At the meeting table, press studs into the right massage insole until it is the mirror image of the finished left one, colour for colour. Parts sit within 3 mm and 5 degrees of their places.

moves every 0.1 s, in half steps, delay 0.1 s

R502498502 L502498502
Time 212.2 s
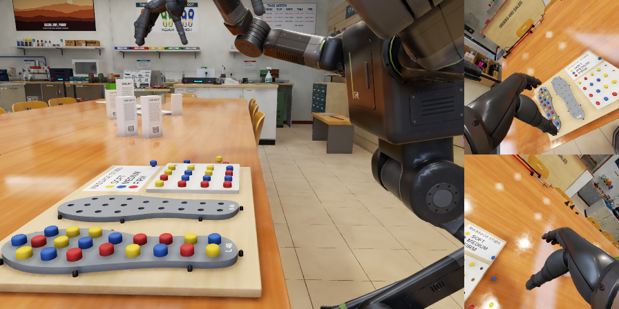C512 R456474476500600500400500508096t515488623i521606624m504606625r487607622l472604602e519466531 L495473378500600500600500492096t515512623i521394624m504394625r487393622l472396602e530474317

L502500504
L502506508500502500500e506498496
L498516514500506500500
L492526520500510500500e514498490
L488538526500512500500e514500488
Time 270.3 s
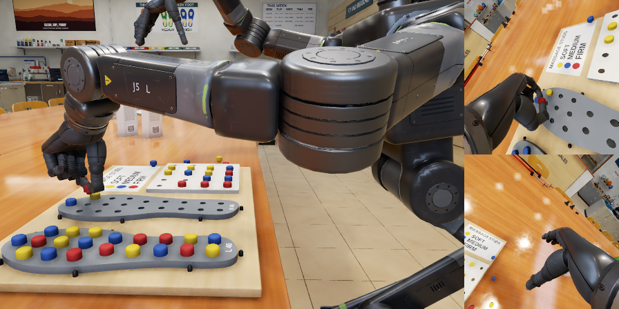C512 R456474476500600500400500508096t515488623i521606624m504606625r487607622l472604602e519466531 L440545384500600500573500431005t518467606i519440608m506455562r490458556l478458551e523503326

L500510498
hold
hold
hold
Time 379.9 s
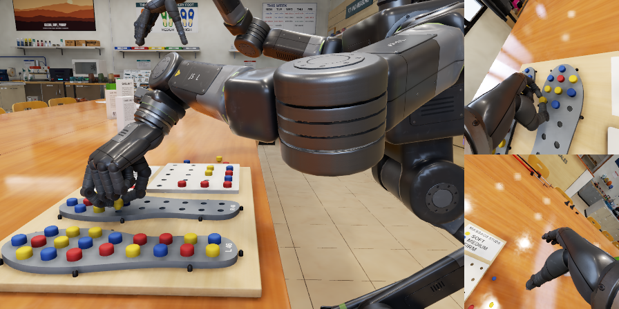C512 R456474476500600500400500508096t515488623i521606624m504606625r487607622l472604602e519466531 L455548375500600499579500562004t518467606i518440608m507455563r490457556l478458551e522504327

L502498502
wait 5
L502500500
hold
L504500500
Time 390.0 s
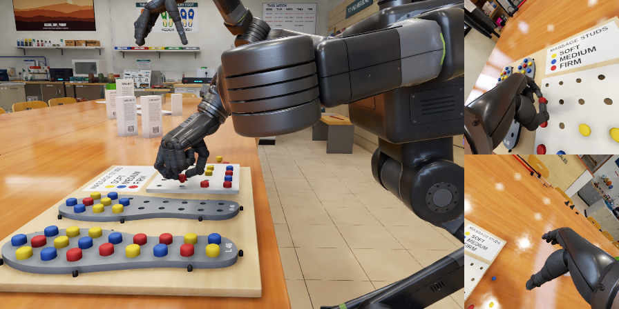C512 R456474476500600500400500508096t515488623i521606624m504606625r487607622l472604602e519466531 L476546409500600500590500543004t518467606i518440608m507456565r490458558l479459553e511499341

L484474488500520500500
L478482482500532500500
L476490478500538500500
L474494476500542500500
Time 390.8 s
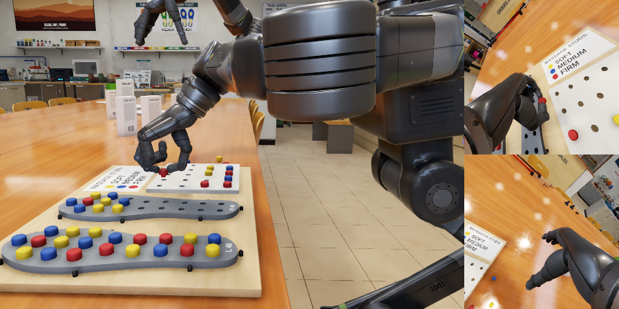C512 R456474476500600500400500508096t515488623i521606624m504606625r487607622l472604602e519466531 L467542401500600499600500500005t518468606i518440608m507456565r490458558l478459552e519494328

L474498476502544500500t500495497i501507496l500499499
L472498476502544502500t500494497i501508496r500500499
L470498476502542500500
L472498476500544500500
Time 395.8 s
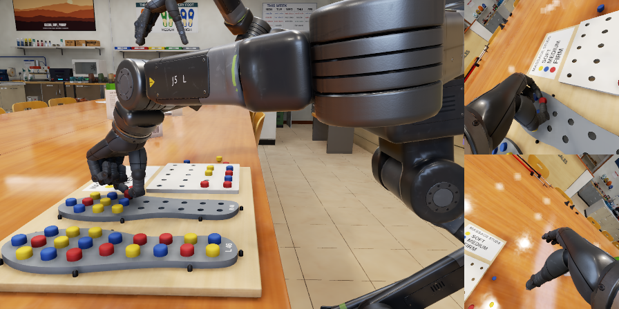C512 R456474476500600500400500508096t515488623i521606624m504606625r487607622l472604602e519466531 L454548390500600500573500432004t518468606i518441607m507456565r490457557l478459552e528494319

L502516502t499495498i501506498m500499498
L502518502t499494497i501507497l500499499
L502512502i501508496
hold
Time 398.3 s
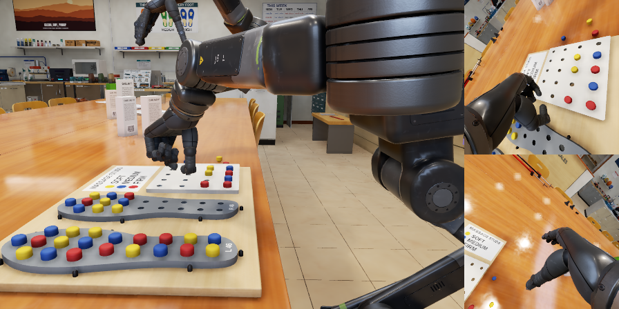C512 R456474476500600500400500508096t515488623i521606624m504606625r487607622l472604602e519466531 L478542405499600500564501423011t517471606i518435608m506457574r490459565l479461559e530491317

L580500553500512498500r500501501e484500512
L570500547500512498500
L560500539500512500500
L548506528500512500500
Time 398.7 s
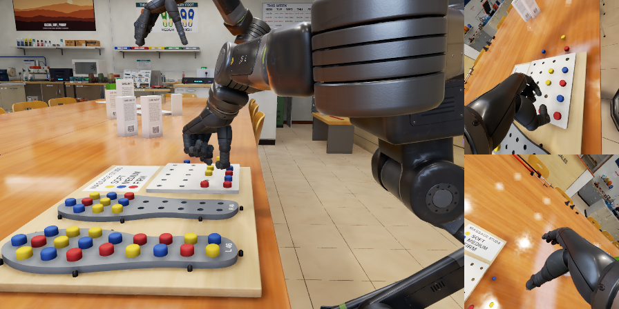C512 R456474476500600500400500508096t515488623i521606624m504606625r487607622l472604602e519466531 L493542415500600500558500419011t517471606i518435608m506456574r490460566l479461560e528492319

L536514518500512500500
L520520508500510500500
L510518504500508500500
L504514500
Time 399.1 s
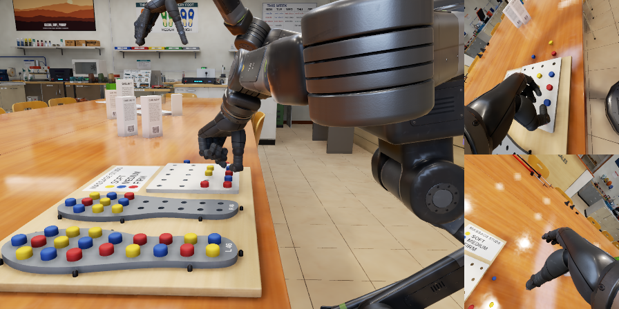C512 R456474476500600500400500508096t515488623i521606624m504606625r487607622l472604602e519466531 L498545418500600500552500415011t517471606i518435608m506456574r490460566l479461560e527494320

L502508500
L502504500
hold
hold
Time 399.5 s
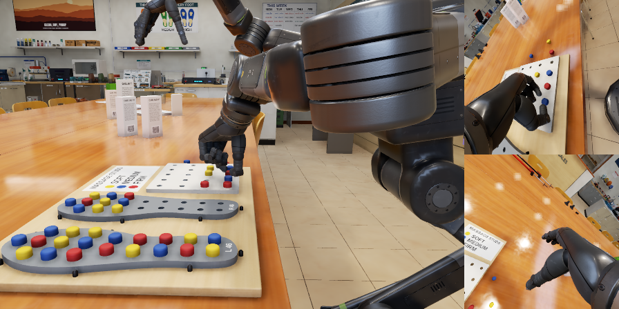C512 R456474476500600500400500508096t515488623i521606624m504606625r487607622l472604602e519466531 L498547418500600500551500414011t517471606i518435608m506456574r490460566l479461560e527495320

L502496502
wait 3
L502502500
L502506502
L502508502
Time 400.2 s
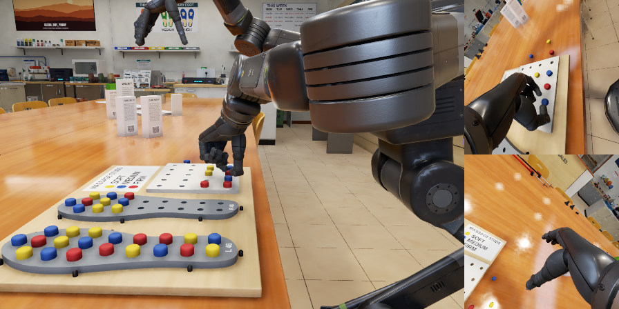C512 R456474476500600500400500508096t515488623i521606624m504606625r487607622l472604602e519466531 L499547418500600500551500414011t517471606i518435608m506456574r490460566l479461560e527495320

L502508502
L502510500
L502510500
L502506500
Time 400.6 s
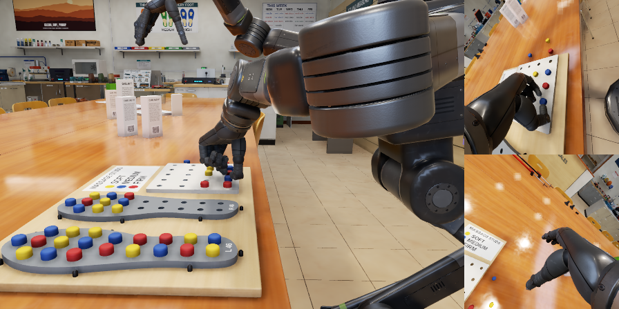C512 R456474476500600500400500508096t515488623i521606624m504606625r487607622l472604602e519466531 L499549418500600500551500414011t517471606i518435608m506456574r490460566l479461560e527496320

hold
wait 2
L500498502
hold
hold
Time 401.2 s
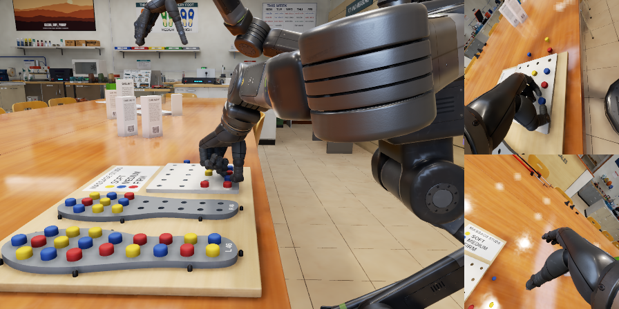C512 R456474476500600500400500508096t515488623i521606624m504606625r487607622l472604602e519466531 L499550418500600500551500414011t517471606i518435608m506456574r490460566l479461560e527496320

L502498500
hold
Lt500495500i500505499
L502500502
L500502502i500505500
Li500505500
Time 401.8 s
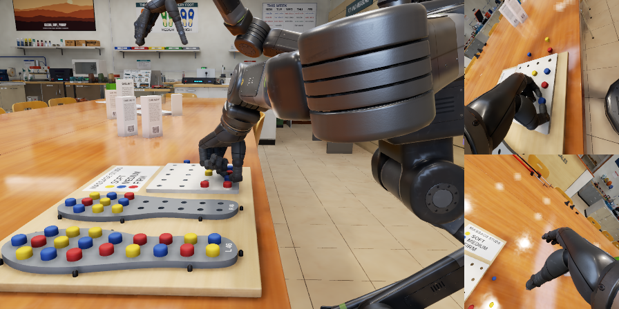C512 R456474476500600500400500508096t515488623i521606624m504606625r487607622l472604602e519466531 L498550418500600500551500414006t517468606i518438608m506457574r490460566l479461560e527497320

Lt500502500i500501500
Lt501498499i501503498m500500498r500500498l500500498
Lt501495497i501505496m500500497r500500497
Lt501494497i501506497m500500497r500500497l501500497
L502498500t500493497i501507497m500500497r500500497
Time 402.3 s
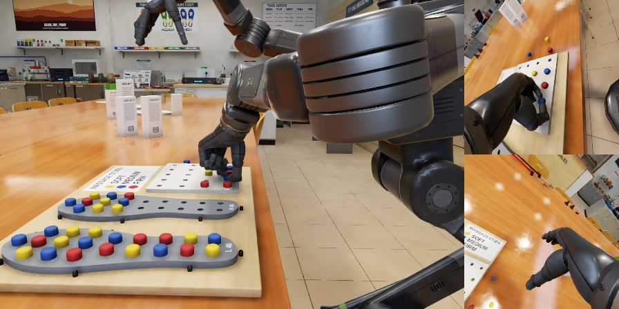C512 R456474476500600500400500508096t515488623i521606624m504606625r487607622l472604602e519466531 L498550418500600500551500414004t518468606i518440607m506456572r490460564l479461558e527497321

Lt500494498i501507498m500500497r500500497l501499497
Lt500497499i501504499m500500497r500500497
Lt500498499m500500497r500500497l500500498
Lt500497498m500500497r500499498l500500498
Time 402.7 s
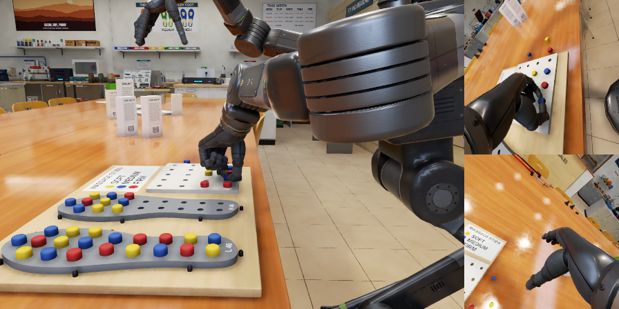C512 R456474476500600500400500508096t515488623i521606624m504606625r487607622l472604602e519466531 L498550418500600500551500414004t518467606i518440608m506456569r490460560l479460555e527497321

Lt500496498i500505498m500500497r500499498l500500498
Lt500495498i500506497m500500497r500499498l500499498
Li501507497m500499498
Li501506497m500499498r499499499l500499499
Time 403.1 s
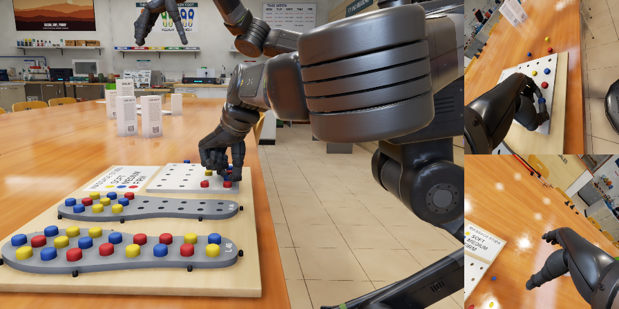C512 R456474476500600500400500508096t515488623i521606624m504606625r487607622l472604602e519466531 L498550418500600500551500414004t518467606i518440608m506456565r490459558l479460552e527497321

Lt500494497i501507497r499499499l500499499
Lt501493497
Li502508496r500499499
L502496500
L502492500r500499499
L502486502t500494497i500507497
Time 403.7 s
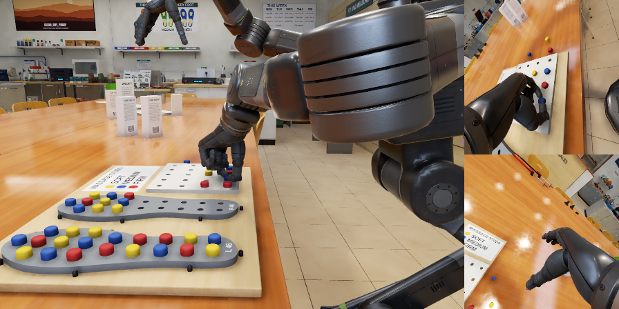C512 R456474476500600500400500508096t515488623i521606624m504606625r487607622l472604602e519466531 L498550418500600500551500414004t518467606i519440608m506455563r490458556l478458551e527497321

L502480502t500497498i500504498
L502472502i500503498m500500501r500500501
L502468498l500500501
L492466488500502500500t500498499m500500502
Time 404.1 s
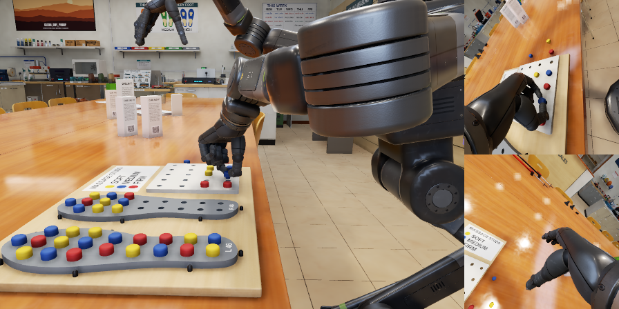C512 R456474476500600500400500508096t515488623i521606624m504606625r487607622l472604602e519466531 L498547418500600500551500414004t518467606i518440608m506455563r490457556l478458551e526495320

L478468474500504500500i501504498r500500501
L460476458500508500500
L448486444500508500500
L441494431500510500500e530486476
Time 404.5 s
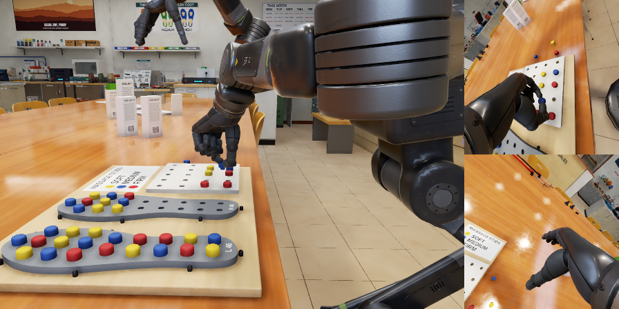C512 R456474476500600500400500508096t515488623i521606624m504606625r487607622l472604602e519466531 L494541414500600500549500413004t518467606i518440608m506455565r490458557l478458552e529492318

L435498425500510500500l501501501
L431502421500510500500t500497498i500505498l501500500
L429504419500508500500t501496498m500500499r500500499
L435502423500508500500t500495497i501506497m500500498l500499499
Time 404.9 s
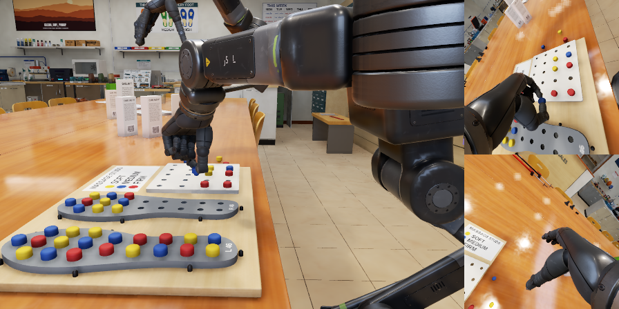C512 R456474476500600500400500508096t515488623i521606624m504606625r487607622l472604602e519466531 L482541400500600500543500410004t518467606i518440608m506455565r490458558l479459552e535490313

L439498429498510500500t500494497i501507496r500499499
L449498442498510502500t500493497i501508496l500500499
L454498454500510502500
L464502464500510500500r500500499
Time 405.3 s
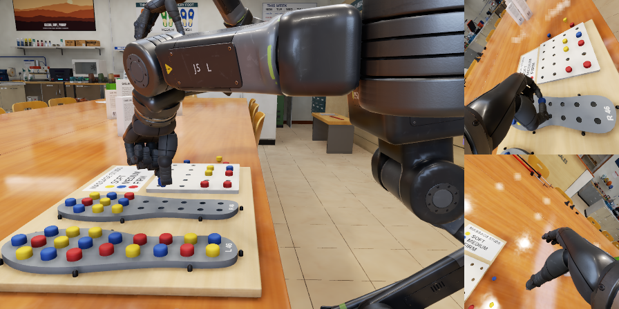C512 R456474476500600500400500508096t515488623i521606624m504606625r487607622l472604602e519466531 L469542386500600500537500407004t517467606i518440608m506455563r490457557l478458551e535491313

L472506474500510500500t501496498i501505497
L484510486498510500500t501498499i501504498
L494512494498508502500m500500501r500500501l500500501e490500508
L500510500498508502500
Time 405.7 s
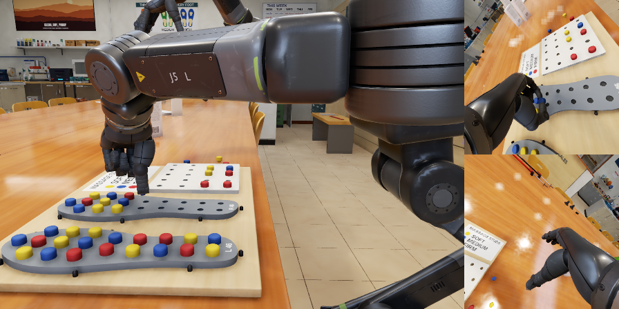C512 R456474476500600500400500508096t515488623i521606624m504606625r487607622l472604602e519466531 L463543380500600500531500405004t518467606i518440608m506455563r490457556l478458551e533493315

L500508502500506500500m500500502
L500506504500504500500
L500502502
hold
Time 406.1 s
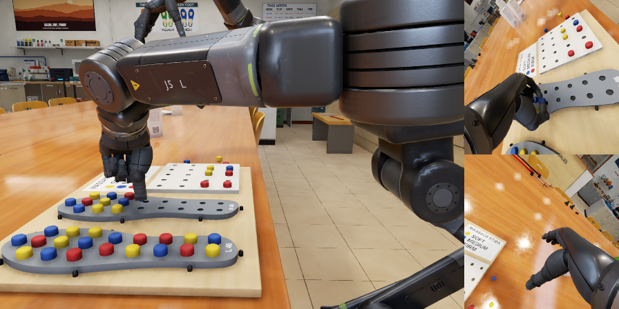C512 R456474476500600500400500508096t515488623i521606624m504606625r487607622l472604602e519466531 L463545380500600500527500404004t518467606i518440608m506455565r490457557l478458552e532493316

hold
Lr500501501l501501501
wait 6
L500500502
L500504504
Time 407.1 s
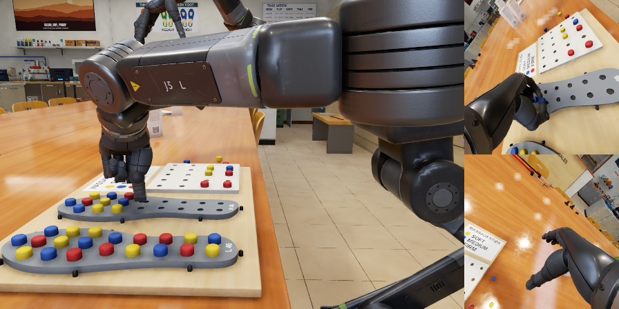C512 R456474476500600500400500508096t515488623i521606624m504606625r487607622l472604602e519466531 L463546380500600500527500404004t518467606i518440608m506455565r490458558l479459553e532493315

L500508504
L500508502
L500506500
hold
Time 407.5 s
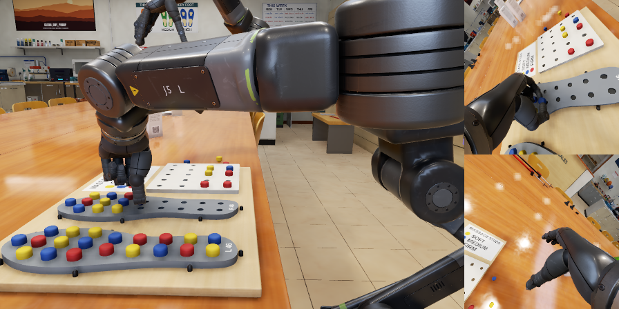C512 R456474476500600500400500508096t515488623i521606624m504606625r487607622l472604602e519466531 L462547380500600500527500404004t518467606i518440608m506455565r490458558l479459553e532493316

L502500502
hold
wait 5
L504500500
L504502500
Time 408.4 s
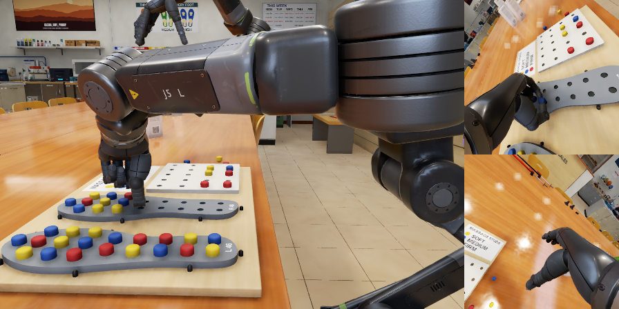C512 R456474476500600500400500508096t515488623i521606624m504606625r487607622l472604602e519466531 L462548380500600500527500404004t518467606i518440608m506455565r490458558l479459553e532494316

L504504500
L502504502
L502506502
L502506502
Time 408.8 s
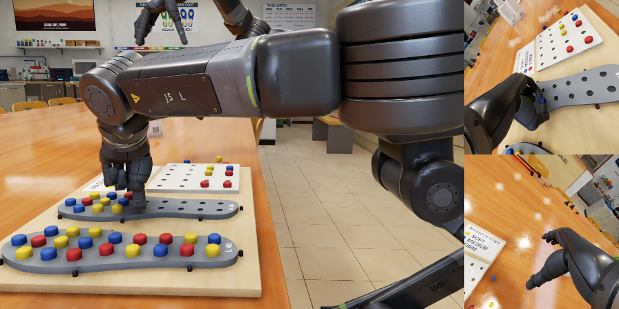C512 R456474476500600500400500508096t515488623i521606624m504606625r487607622l472604602e519466531 L463549380500600500527500404004t518467606i518440608m506455565r490458558l479459553e532494316

L502506502
L502508502t499497499
L502510502m500500499r499499499l500499499
L502512502t500496498i501506497
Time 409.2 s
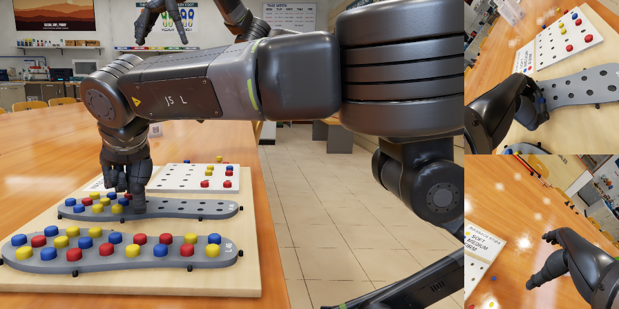C512 R456474476500600500400500508096t515488623i521606624m504606625r487607622l472604602e519466531 L463550380499600500527500404005t518467606i518440607m506455565r490458558l479459553e532495316

L502512502t500495498m500500498r500499498
Lt500494498i501507497l500500499
Li501508497
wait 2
L502506502t500497499i501504499
L502504502t500499500i500501500
L502500502t500501500i500499500
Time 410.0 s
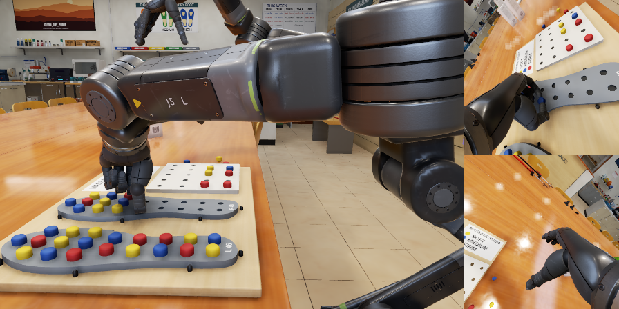C512 R456474476500600500400500508096t515488623i521606624m504606625r487607622l472604602e519466531 L463550380499600500527500404005t518467606i518440607m506455563r490457556l478458551e532495316

L502498502t500502500i500498500
L502496502t500503501i500497500
L502494502t500504501
L502490502i499498500
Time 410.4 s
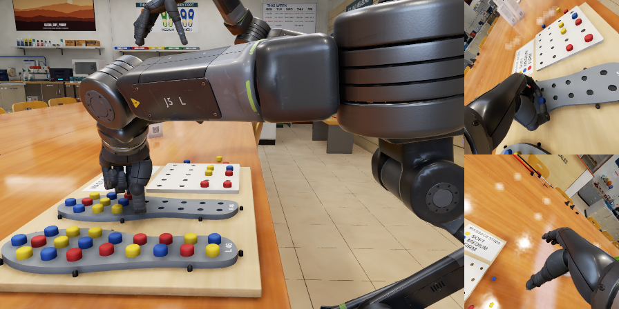C512 R456474476500600500400500508096t515488623i521606624m504606625r487607622l472604602e519466531 L462550380500600500527500404008t518469606i518438607m506455563r490457556l478458551e532495316

L502484502i499498500m500500501r500500501l500500501
L502478502t499500500m500501505r500502504l500501504
L504472504m500502507r500501503l500501503
L508466510500498500500m500501507r500502507l501502505
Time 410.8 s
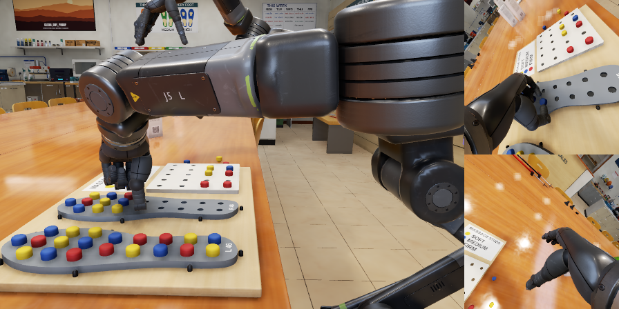C512 R456474476500600500400500508096t515488623i521606624m504606625r487607622l472604602e519466531 L463548380500600500527500404012t518472606i518435607m506456565r490458558l478459552e532494316

L516466520500496500500m500500506r500501505l500500503
L532474536500494500500r500501505l500500503e504484494
L548486552500492500500l500500502
L557494565500492500500m500500501r500500502l501501503
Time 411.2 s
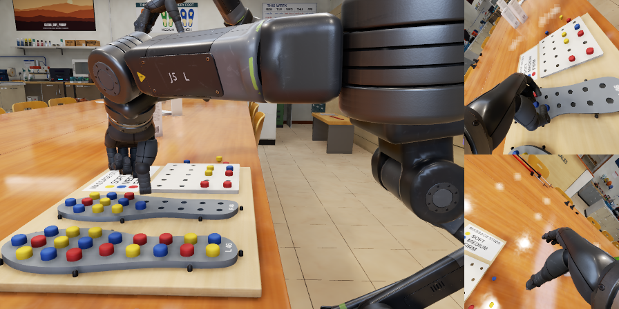C512 R456474476500600500400500508096t515488623i521606624m504606625r487607622l472604602e519466531 L465543383500600500529500404011t517472606i518435607m506457573r490460564l478460557e533492315

L561496571500492500500l501501502
L563496571500492500500
L563496571500490500500
L557498565502490500500
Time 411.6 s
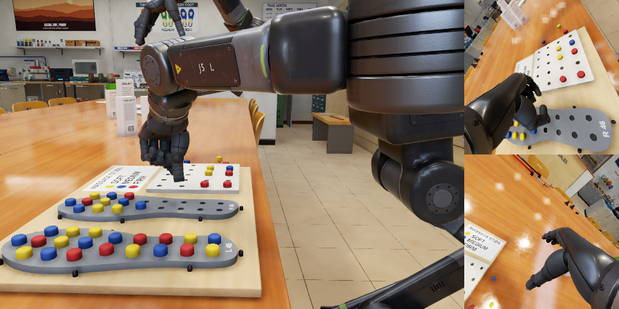C512 R456474476500600500400500508096t515488623i521606624m504606625r487607622l472604602e519466531 L476542396500600499534500406011t517472606i518435607m506457574r490460566l479461560e533491314

L548500554502492500500
L536508540500492500500
L524512528500492500500
L514516516500492498500e492500506
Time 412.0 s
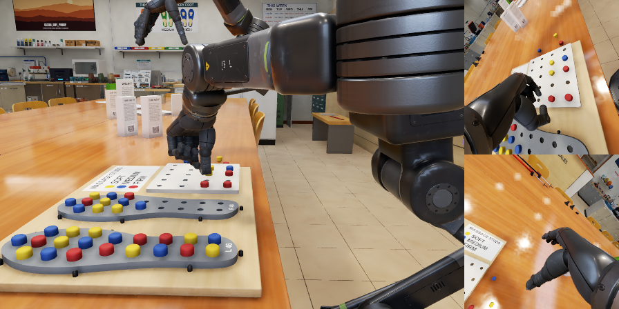C512 R456474476500600500400500508096t515488623i521606624m504606625r487607622l472604602e519466531 L485542407499600500540500408011t517472606i518435607m506457574r490460566l479461560e531491316

L504516506
L502512502500498500500
L502508502
L502504502
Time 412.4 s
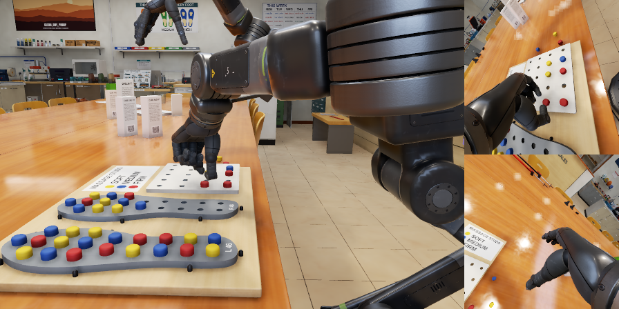C512 R456474476500600500400500508096t515488623i521606624m504606625r487607622l472604602e519466531 L487546408500600500543500410011t517472606i518435607m506457574r490460566l479461560e530492317

L502502502
hold
L502500502
hold
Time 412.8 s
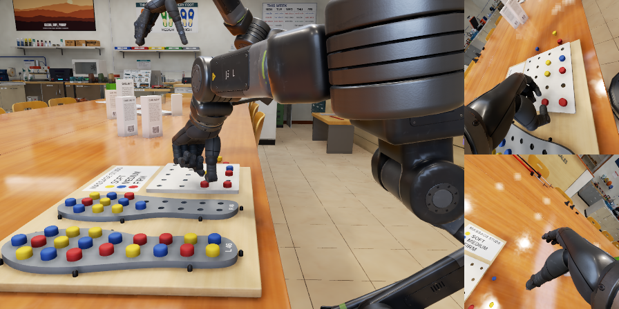C512 R456474476500600500400500508096t515488623i521606624m504606625r487607622l472604602e519466531 L487547409500600500543500410011t517472606i518435607m506457574r490460566l479461560e530492317

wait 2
L502500500
L500504500
L500510502
L500512502
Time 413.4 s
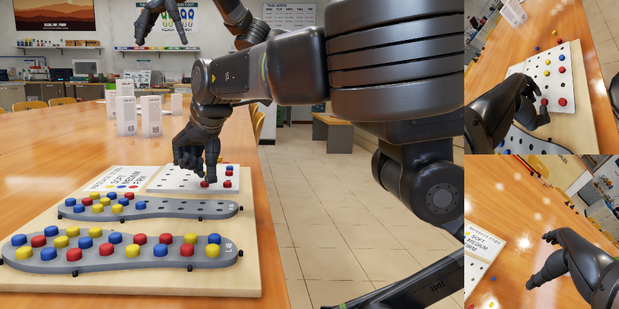C512 R456474476500600500400500508096t515488623i521606624m504606625r487607622l472604602e519466531 L487548409500600500543500410011t517472606i518435607m506457574r490460566l479461560e530492317

L502510502
L502508500
L502506500
hold
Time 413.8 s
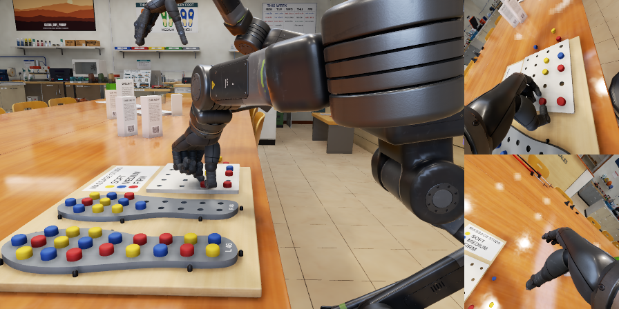C512 R456474476500600500400500508096t515488623i521606624m504606625r487607622l472604602e519466531 L487550409500600500543500410011t517472606i518435607m506457574r490460566l479461560e530493317

hold
L500500502
hold
hold
hold
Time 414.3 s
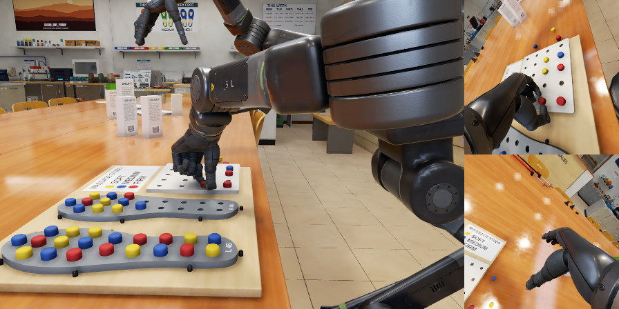C512 R456474476500600500400500508096t515488623i521606624m504606625r487607622l472604602e519466531 L486551409500600500543500410011t517472606i518435607m506457574r490460566l479461560e530494317

Lt500497500i500502501
Lt500495500i500504501
Li500505500
Li501505500
Lt501503500i501505500
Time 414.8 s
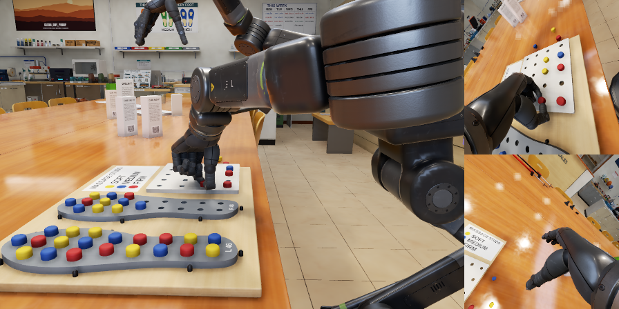C512 R456474476500600500400500508096t515488623i521606624m504606625r487607622l472604602e519466531 L486550409500600500543500410005t517468607i518439608m506457574r490460566l479461560e530494317

Lt500501499i500502499
Lt501496497i501504497m500499498r500500497l500500498
Lt501491496i501505496m500500497
Lm500500497r500500497l501500497
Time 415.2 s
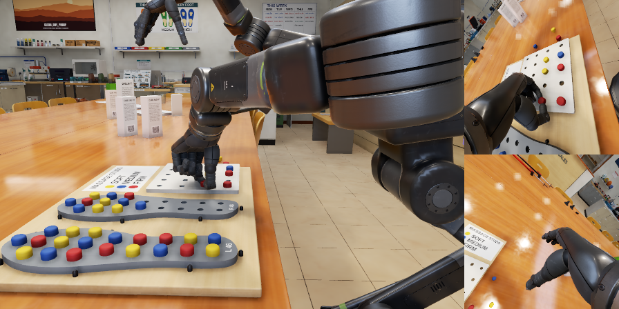C512 R456474476500600500400500508096t515488623i521606624m504606625r487607622l472604602e519466531 L486551409500600500543500410005t518469606i518441607m506456572r490460565l479461559e530494317

Lt500493497i501507497m500500497r500500497
Lm500500497l501499497
Li501508497m500500497r500500497
Lm500500497r500500497l500500498
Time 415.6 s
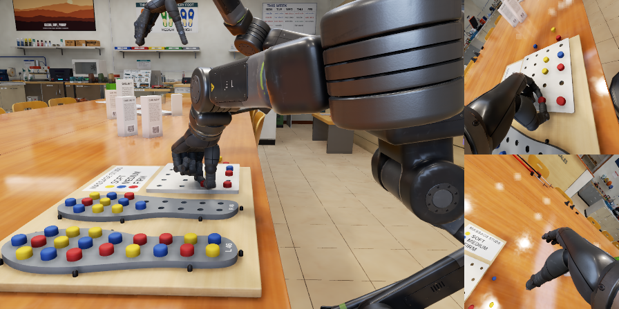C512 R456474476500600500400500508096t515488623i521606624m504606625r487607622l472604602e519466531 L486551409500600500543500410004t518467606i518440608m506457568r490460561l479460555e530494317

Lm500500497l500500498
Lm500500497r500499497l500500498
hold
Lm500499498l500499498
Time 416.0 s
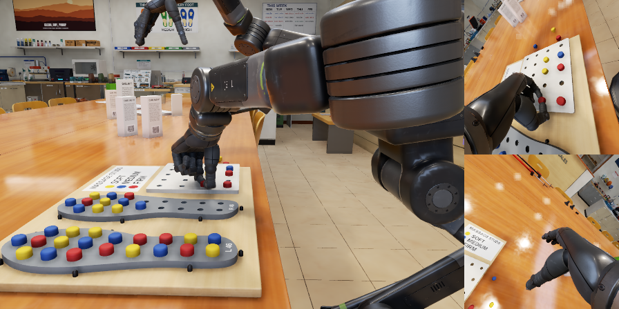C512 R456474476500600500400500508096t515488623i521606624m504606625r487607622l472604602e519466531 L486551409500600500543500410004t518467606i518440608m506457565r491459558l479460553e530494317

Lr499499499
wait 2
Lt500497499i501504498
Lt500500499i500501500r501500500
Lt500501500i500499500
Lt500502500i500498500
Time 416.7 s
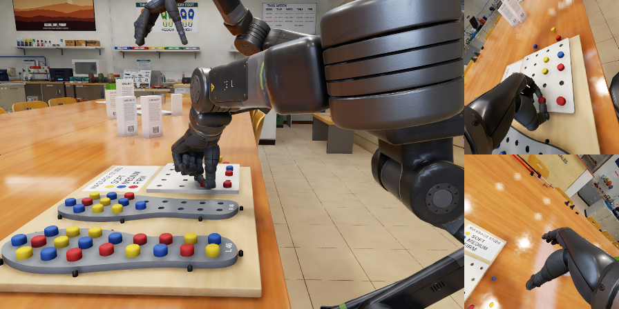C512 R456474476500600500400500508096t515488623i521606624m504606625r487607622l472604602e519466531 L486551409500600500543500410005t518467606i518440608m506456563r490458557l479459551e530494317

Lt500503501i500498500
Li500498500
Lt500502500
Lt500499499
